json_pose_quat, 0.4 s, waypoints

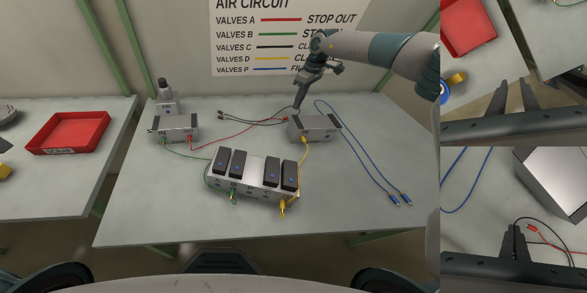R 757 -337 856, 0 0 -100, -64 77 0, 3. L 345 477 1058, 0 0 -100, -24 -97 0, 29. Base. Camera 131 2 1320, 63 1 -77, 2 -100 0
{"right": {"position": [0.757, -0.337, 0.856], "rotation": [0.001, 0.340, -0.941, 0.000], "gripper": 0.003}, "left": {"position": [0.345, 0.477, 1.058], "rotation": [0.002, 0.993, -0.120, -0.001], "gripper": 0.029}, "base": [0.000, 0.000, 0.000]}

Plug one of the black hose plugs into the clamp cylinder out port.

{"right": {"position": [0.727, -0.379, 0.839], "rotation": [0.001, 0.133, -0.991, 0.001], "gripper": 0.000}, "left": {"position": [0.345, 0.477, 1.057]}}
